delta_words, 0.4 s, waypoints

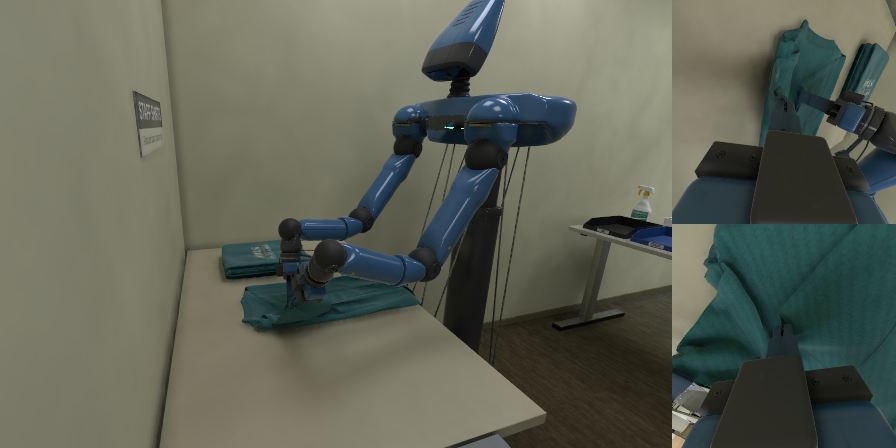R -126 530 986, 5 96 -29, -14 29 95, 2. L -89 458 859, -37 78 51, -26 -61 75, 2. Base. Camera 571, 1 27 96, 100 -3 0

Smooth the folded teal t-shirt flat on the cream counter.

R right 19 down 11 near 15 tipnear 4 cw 7 tipright 4 close 1 L right 0 tipaway 0 close 2 B500500500
